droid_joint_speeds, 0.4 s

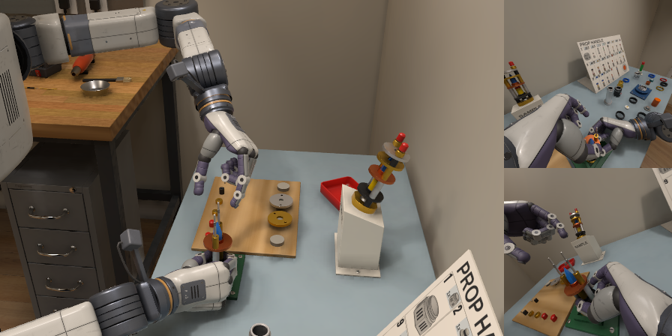R joints 21 50 -41 106 95 -16 27, 539 -107 864, 5 93 -36, 99 -1 12, 7, tips 22 31 124, 17 63 125, 6 43 72, -10 40 64, -21 39 58. L joints 94 27 -93 99 81 -40 65, 541 -96 995, -23 -52 -82, -90 43 -2, 37, tips 15 -11 125, 15 -83 126, 7 -43 74, -10 -40 66, -21 -39 59. Torso joints 630. Base. Camera 677 -840 1475, -9 86 -50, 99 11 1

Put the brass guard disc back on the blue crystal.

[0.00, 0.00, 0.00, 0.00, 0.00, 0.00, 0.00, 0.91, 0.000, 0.000, 0.000, 0.000, 0.000, 0.000, 0.000, 0.000, 0.000, 0.000, 0.000, 0.000, 0.000, 0.000, 0.000, 0.13, 0.08, -0.04, -0.07, 0.05, -0.25, -0.29, 0.57, 0.000, 0.000, 0.000, 0.000, 0.000, 0.000, 0.000, 0.000, 0.000, 0.000, 0.000, 0.000, 0.000, 0.000, 0.000, 0.000, 0.000, 0.000, 0.000]
